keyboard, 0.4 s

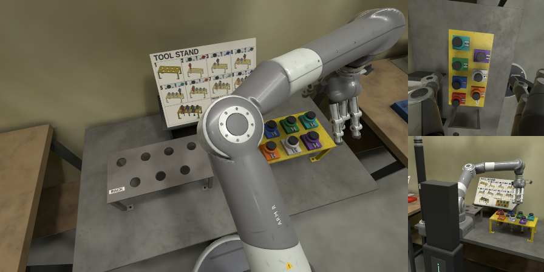R 400 504 428, 13 99 4, 30 0 -95, 150, tips 0 -88 176, 30 125 157, 0 86 178, -30 125 157. Base. Camera 839, 0 84 54, 100 0 0

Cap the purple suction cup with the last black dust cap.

> a2 r4 j1 x1
